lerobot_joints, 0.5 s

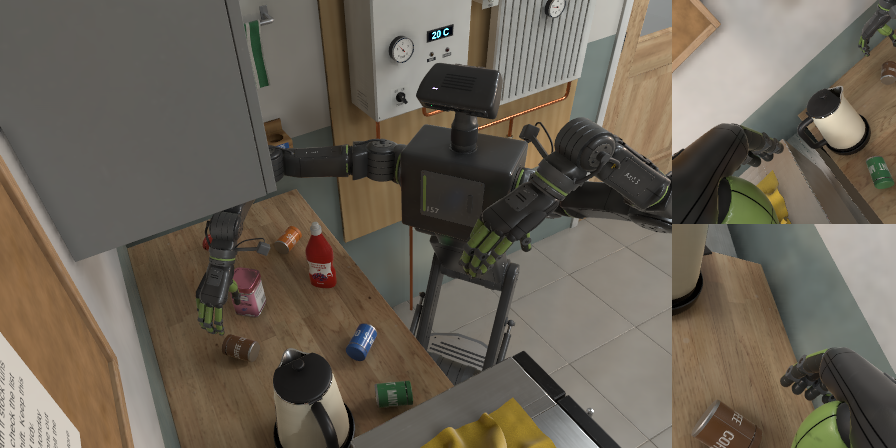R joints 99 63 -95 84 84 -60 13, 578 -384 1064, -4 -5 -100, 99 16 -5, 77, tips 15 1 124, 21 93 126, 4 93 125, -13 94 122, -27 92 108. L joints 131 45 -83 78 114 -89 2, 470 202 1387, 4 -5 -100, -75 66 -7, 96, tips 15 12 123, 21 -106 124, 4 -106 125, -13 -107 122, -28 -104 102. Torso joints 467. Base. Camera 1148 335 2002, -65 -43 -62, -49 87 -9
{"right_j1.pos": 98.5, "right_j2.pos": 62.5, "right_j3.pos": -94.6, "right_j4.pos": 83.5, "right_j5.pos": 83.8, "right_j6.pos": -60.4, "right_j7.pos": 13.4, "right_grip.pos": 80, "right_thumb_x.pos": 14.8, "right_thumb_y.pos": 0.7, "right_thumb_z.pos": 124.5, "right_index_x.pos": 20.9, "right_index_y.pos": 92.6, "right_index_z.pos": 125.8, "right_middle_x.pos": 3.9, "right_middle_y.pos": 93.1, "right_middle_z.pos": 125.3, "right_ring_x.pos": -12.6, "right_ring_y.pos": 93.7, "right_ring_z.pos": 121.6, "right_little_x.pos": -27.3, "right_little_y.pos": 92.0, "right_little_z.pos": 108.2, "left_j1.pos": 130.6, "left_j2.pos": 45.4, "left_j3.pos": -82.8, "left_j4.pos": 77.8, "left_j5.pos": 114.4, "left_j6.pos": -88.8, "left_j7.pos": 1.8, "left_grip.pos": 100, "left_thumb_x.pos": 15.1, "left_thumb_y.pos": 12.0, "left_thumb_z.pos": 123.1, "left_index_x.pos": 21.1, "left_index_y.pos": -105.7, "left_index_z.pos": 124.2, "left_middle_x.pos": 4.0, "left_middle_y.pos": -106.2, "left_middle_z.pos": 125.3, "left_ring_x.pos": -12.5, "left_ring_y.pos": -106.9, "left_ring_z.pos": 121.5, "left_little_x.pos": -28.1, "left_little_y.pos": -104.4, "left_little_z.pos": 102.2, "t1.pos": 467.3, "forward.pos": 0.0, "left.pos": 0.0, "turn_left.pos": 0.0}

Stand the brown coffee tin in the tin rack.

{"right_j1.pos": 103.5, "right_j2.pos": 62.5, "right_j3.pos": -100.5, "right_j4.pos": 82.3, "right_j5.pos": 87.7, "right_j6.pos": -59.5, "right_j7.pos": 15.2, "right_grip.pos": 80, "right_thumb_x.pos": 14.9, "right_thumb_y.pos": 0.5, "right_thumb_z.pos": 124.5, "right_index_x.pos": 20.9, "right_index_y.pos": 92.3, "right_index_z.pos": 125.8, "right_middle_x.pos": 3.9, "right_middle_y.pos": 93.2, "right_middle_z.pos": 125.3, "right_ring_x.pos": -12.5, "right_ring_y.pos": 93.7, "right_ring_z.pos": 121.6, "right_little_x.pos": -28.0, "right_little_y.pos": 94.4, "right_little_z.pos": 107.4, "left_j1.pos": 130.8, "left_j2.pos": 45.1, "left_j3.pos": -82.8, "left_j4.pos": 77.1, "left_j5.pos": 114.4, "left_j6.pos": -89.1, "left_j7.pos": 1.6, "left_grip.pos": 100, "left_thumb_x.pos": 15.0, "left_thumb_y.pos": 12.0, "left_thumb_z.pos": 123.1, "left_index_x.pos": 21.1, "left_index_y.pos": -105.6, "left_index_z.pos": 124.2, "left_middle_x.pos": 4.0, "left_middle_y.pos": -106.2, "left_middle_z.pos": 125.3, "left_ring_x.pos": -12.6, "left_ring_y.pos": -106.9, "left_ring_z.pos": 121.5, "left_little_x.pos": -28.2, "left_little_y.pos": -104.4, "left_little_z.pos": 102.2, "t1.pos": 464.0, "forward.pos": -0.1, "left.pos": 0.0, "turn_left.pos": 0.0}
